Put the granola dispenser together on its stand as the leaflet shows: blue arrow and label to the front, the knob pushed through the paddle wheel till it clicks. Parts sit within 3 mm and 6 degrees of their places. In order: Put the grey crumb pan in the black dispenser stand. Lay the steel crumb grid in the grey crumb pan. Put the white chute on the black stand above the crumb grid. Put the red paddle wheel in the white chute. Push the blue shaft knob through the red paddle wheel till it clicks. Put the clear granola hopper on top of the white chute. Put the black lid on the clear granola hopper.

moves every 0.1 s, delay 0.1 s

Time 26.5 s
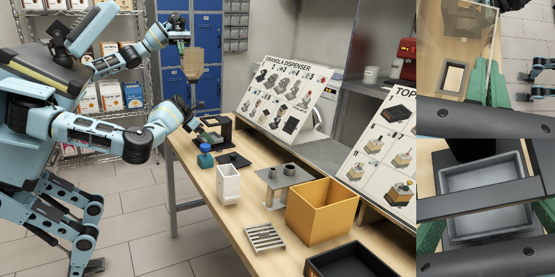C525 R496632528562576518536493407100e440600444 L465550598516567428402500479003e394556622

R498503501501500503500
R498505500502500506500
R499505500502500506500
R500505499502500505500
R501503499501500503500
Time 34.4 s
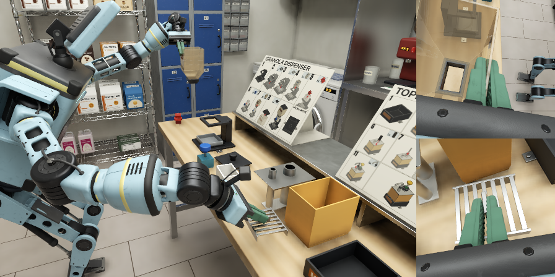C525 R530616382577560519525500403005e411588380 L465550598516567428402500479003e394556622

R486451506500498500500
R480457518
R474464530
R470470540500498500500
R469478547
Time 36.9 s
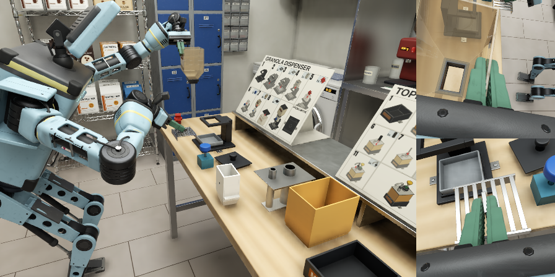C525 R471615509575561528535499406005e435600419 L465550598516567428402500479003e395556622

R504520531500499500500
R510514521500499500500
R516509515
R525505513
R531504512
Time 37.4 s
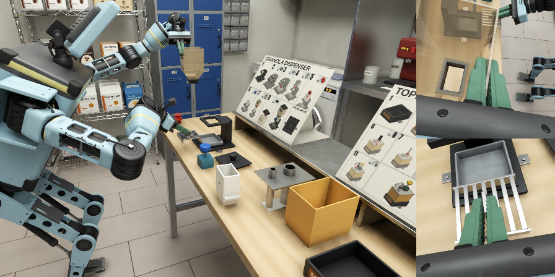C525 R478622521574561528536499407005e437604429 L465550598516567428402500479003e395556622

R529503511
R522502508
R511500504
hold
hold
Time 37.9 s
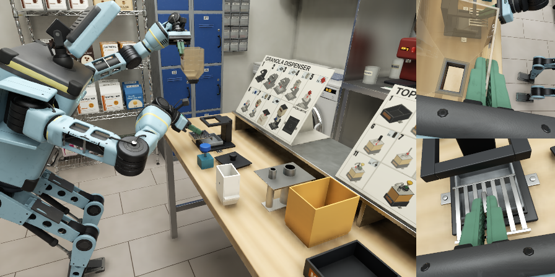C525 R488623525574561529536499407005e438603433 L465550598516567428402500479003e395556622

R500500499
hold
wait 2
R508500503
R516501506
R520501509501500499500
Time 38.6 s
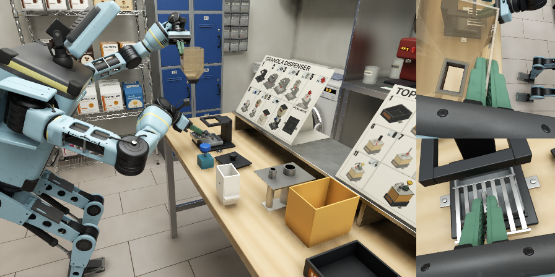C525 R491624526574561528536499407005e438603435 L465550598516567428402500479003e395556622

R519501509e503495509
R515502506
R509503503
R503505502
R501507501
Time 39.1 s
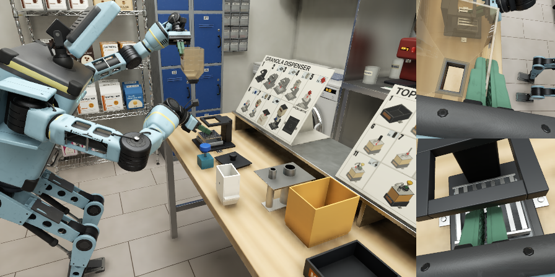C525 R498626529575560529536500407005e439602438 L465550598516567428402500479003e395556622

R500505500
hold
hold
R500505499
R500511500
R500509500
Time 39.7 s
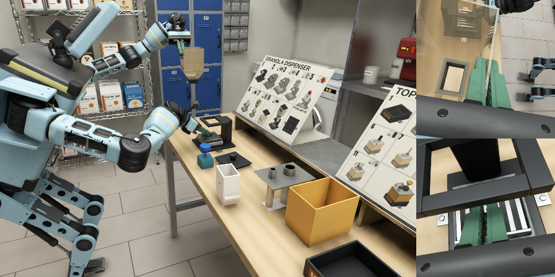C525 R498629529575560529536500407005e438604438 L465550598516567428402500479003e395556622

hold
hold
R499500500500500500517
hold
hold
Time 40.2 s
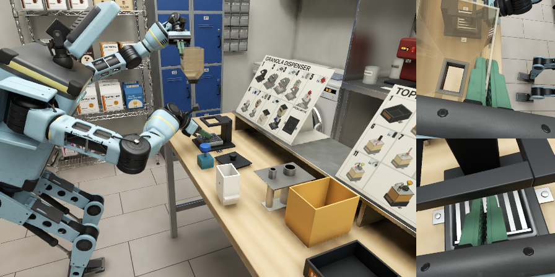C525 R498630529575560529536500407015e438605438 L465550598516567428402500479003e395556622

hold
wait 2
R492494496
R484487493
R479482491
R477481490
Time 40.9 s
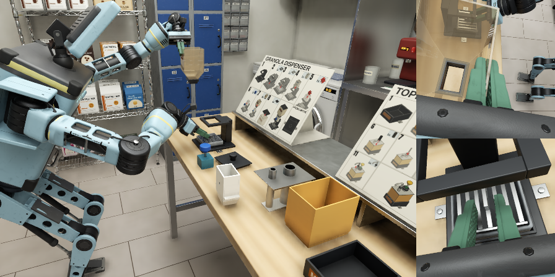C525 R494627527575560529536500407022e438604435 L465550598516567428402500479003e395556622

R477482490
R480483488500502500540
R485480480500509501540
R490477471499516502540e504486497
R498475459499523503539e508470493
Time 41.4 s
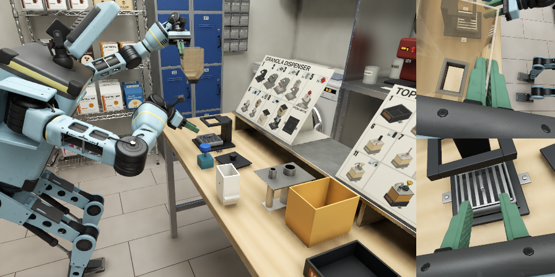C525 R483616519577560523528500404048e438600431 L465550598516567428402500479003e395556622

R506475449499527504500e509457488
R512475443500529504500e506452484
R516477442500530504500e503448483
R518480443501530504500e499449482
R519481443501530504500e496453484
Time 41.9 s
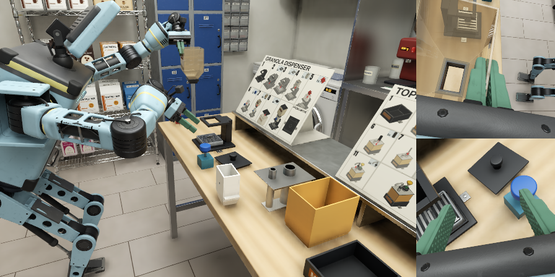C525 R488604491574565484479500402080e440576422 L465550598516567428402500479003e395556622

R520482443501529504500e494456487
R520485443501529504500e491458489
R521487443502529503500e491462492
R521490445503529503500e492470496
R522493445503529502500e496481501
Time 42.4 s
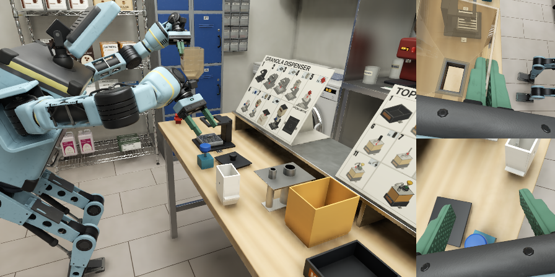C525 R499596460552570451431500428080e436555417 L465549598516567428402500479003e394556622

R522497446502529502500
R519505452502527502500
R515515459502523502500
R510521470502516501500
R507523480501508500500
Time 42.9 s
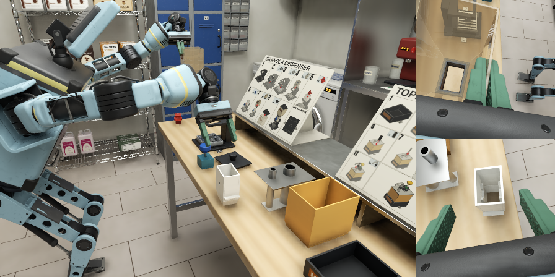C525 R508598434521574436405499469080e438557420 L465550598516567428402500479003e394556622

R504523487500503499500
R503520491
R501512496
R500504499
hold
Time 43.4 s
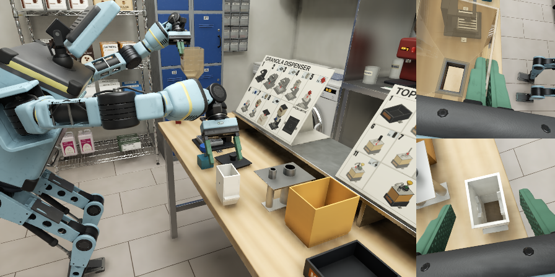C525 R510607429518574436404500473080e438562418 L465550598516567428402500479003e394556622

hold
hold
R502506496
R504512493500500501500
R504518491
R503520492
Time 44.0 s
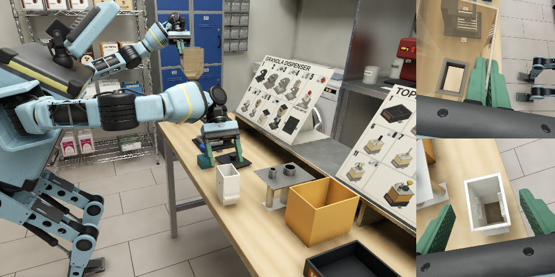C525 R511611427518574436404499473080e438564418 L465550598516567428402500479003e394556622

R502519492
R501516493
R500509496
hold
R500500500
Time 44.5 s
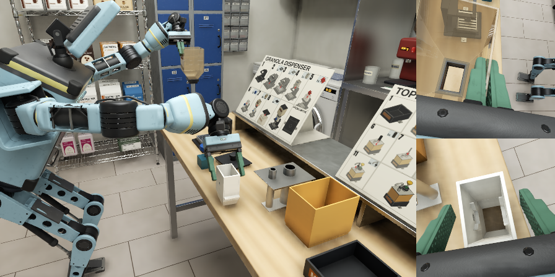C525 R512619424518574436404500473080e438567417 L465550598516567428402500479003e394556622

hold
hold
R500500500500500500460
R500500500500500500460
R500500500500500500460
R500500500500500500460
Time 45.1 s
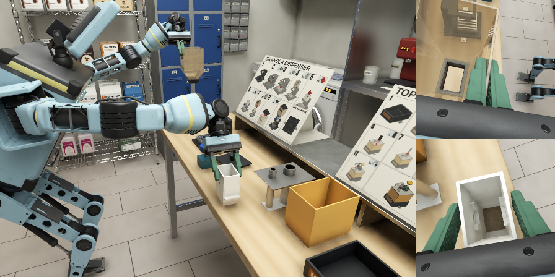C525 R512619424518574436404499473052e438567417 L465550598516567428402500479003e394556622

R500500500500500500490
R500500500500500500490
R500500500500500500490
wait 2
R499489500
R499478500500498500500
R500473500500492500500
R500476500500485500500e489483481
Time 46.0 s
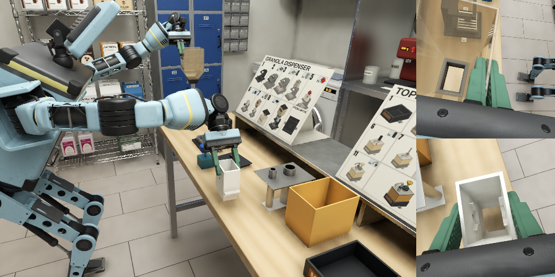C525 R512612424521574436405499468052e437564415 L465550598516567428402500479003e394556622

R499479500500478499500
R498481500500474500500
R496482500500471500500
R494484500500471500500
R493485499500471500500
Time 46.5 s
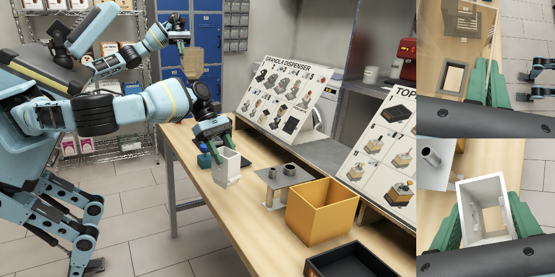C525 R510602424548574453431499428052e427559397 L465549598516567428402500479003e395556622

R491486499500471500500
R489487499501472500500
R488488499501472500500e470502470
R487488499500471499500
R486489500500471500500
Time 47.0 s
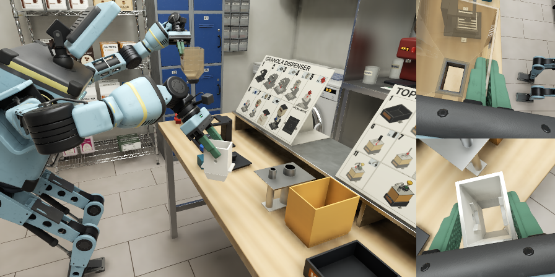C525 R505595424565574485478500403052e411560381 L465550598516567428402500479003e395556622

R485490499500471500500
R485489499500471500500
R484490499500471500500
R483490499500472500500
R482491498500471500500
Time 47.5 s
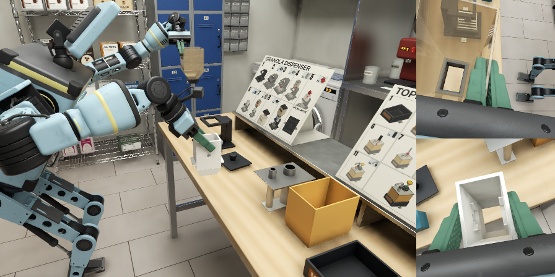C525 R496589424563575521531500405052e398566371 L465550598516567428402500479003e395556622

R482491498500471500500
R482491498500471499500
R481491498500471499500
R481491498499471500500
R481490498499471500500
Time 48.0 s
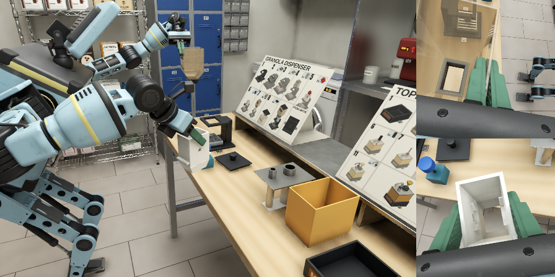C525 R486585422544574550575500434052e393568369 L465549598516567428402500479003e395556622

R480490498500470500500e504494503
R480490497500471500500
R482489496500473500500
R484492496499476500500
R487494498499481500500
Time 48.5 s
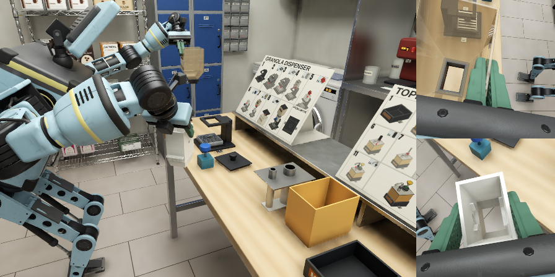C525 R476579421514574565598500479052e397565371 L465550598516567428402500479003e394556622

R491496499500488500500
R496497499500494500500
R499499499
hold
hold
B501500504
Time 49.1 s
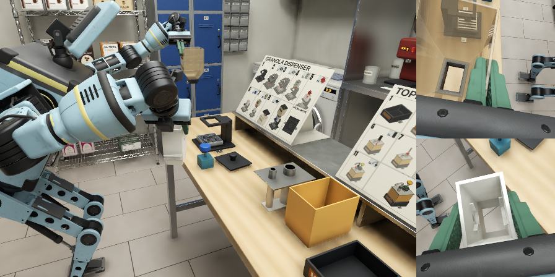C525 R474578421506575566600500491052e399564372 L465550598516567428402500479003e394556622

B504499514
B508499529
B511499544
B514498556
B517498565
